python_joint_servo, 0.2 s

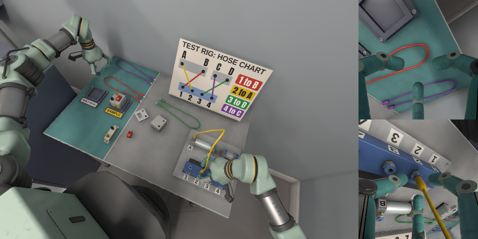R joints 71 40 -77 106 -116 96 103, 444 -109 90, -15 35 -93, -33 86 38, 37, tips 0 -27 146, 23 13 147, -23 13 146. L joints 71 65 -66 54 -135 109 55, 482 628 90, 0 -1 -100, -23 97 -1, 44, tips 0 30 132, 26 -15 132, -26 -15 132. Torso joints 381. Base. Camera 244 -64 765, 40 25 -88, 66 -75 9
right.servo_j([1.245, 0.697, -1.338, 1.852, -2.024, 1.677, 1.794])
right.gripper.move(0.037)
right.move_thumb(0.000, -0.027, 0.146)
right.move_index(0.023, 0.013, 0.147)
right.move_middle(-0.023, 0.013, 0.146)
left.servo_j([1.233, 1.137, -1.157, 0.939, -2.351, 1.906, 0.965])
left.gripper.move(0.044)
left.move_thumb(0.000, 0.030, 0.132)
left.move_index(0.026, -0.015, 0.132)
left.move_middle(-0.026, -0.015, 0.132)
torso.move(0.381)
base.move(0.000, 0.000, 0.000)

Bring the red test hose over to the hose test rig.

right.servo_j([1.283, 0.740, -1.332, 1.847, -2.001, 1.711, 1.759])
right.gripper.move(0.042)
right.move_thumb(0.000, -0.031, 0.147)
right.move_index(0.028, 0.015, 0.147)
right.move_middle(-0.027, 0.015, 0.146)
left.servo_j([1.232, 1.137, -1.157, 0.940, -2.351, 1.906, 0.966])
left.move_thumb(0.000, 0.031, 0.132)
left.move_middle(-0.026, -0.015, 0.133)
